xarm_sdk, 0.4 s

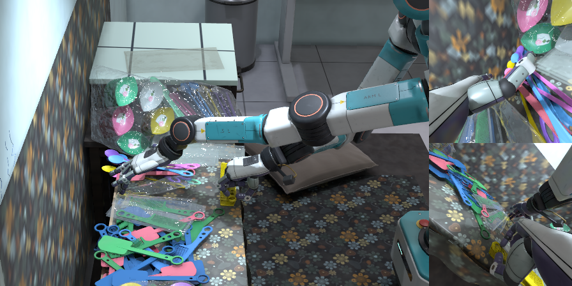R 629 46 16, 26 -6 -96, 96 -1 26, 0, tips 18 32 104, 18 62 104, 7 32 70, -8 29 64, -17 31 57. L 849 -2 10, 3 4 -100, -99 12 -3, 66, tips 114 -42 49, 27 -140 92, 4 -106 122, -13 -106 120, -38 -121 81. Camera 739 1509 1110, -4 -84 -54, -100 3 3
right.set_servo_cartesian([629.4, 46.4, 15.6, 164.7, 3.4, 88.5])
right.set_gripper_position(0)
right.move_thumb(17.6, 32.5, 104.4)
right.move_index(18.3, 62.0, 104.4)
right.move_middle(7.0, 32.4, 70.2)
right.move_ring(-7.8, 28.9, 63.9)
right.move_little(-17.4, 30.9, 57.0)
left.set_servo_cartesian([848.8, -2.0, 10.4, -178.3, 2.3, -96.8])
left.set_gripper_position(601)
left.move_thumb(113.5, -42.3, 49.1)
left.move_index(26.9, -140.2, 92.5)
left.move_middle(4.2, -106.0, 122.2)
left.move_ring(-12.6, -105.5, 119.5)
left.move_little(-38.4, -120.5, 81.1)

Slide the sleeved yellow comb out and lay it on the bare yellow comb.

right.set_servo_cartesian([627.8, 47.3, 4.1, 164.8, 4.6, 89.4])
right.set_gripper_position(3)
right.move_thumb(18.1, 36.5, 102.6)
right.move_index(19.3, 55.8, 100.4)
right.move_middle(7.0, 32.4, 69.8)
right.move_ring(-8.7, 29.1, 63.2)
right.move_little(-16.5, 30.8, 57.1)
left.set_servo_cartesian([847.2, -1.3, 7.8, -178.8, 2.2, -96.7])
left.set_gripper_position(598)
left.move_index(26.9, -139.9, 92.1)
left.move_middle(3.4, -105.4, 122.9)
left.move_ring(-12.9, -105.3, 119.1)
left.move_little(-38.4, -121.0, 81.2)
